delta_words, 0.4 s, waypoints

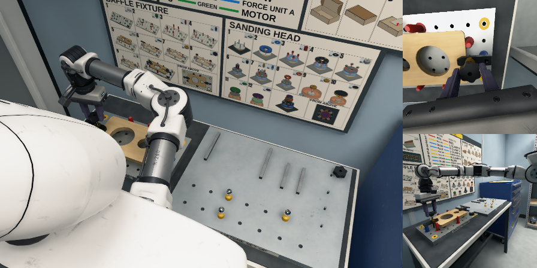R -361 766 781, 0 100 0, -97 0 24, 39. Base. Camera 887, 0 74 67, 100 0 0

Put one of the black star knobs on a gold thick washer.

R down 2 near 1 close 14 B500500500
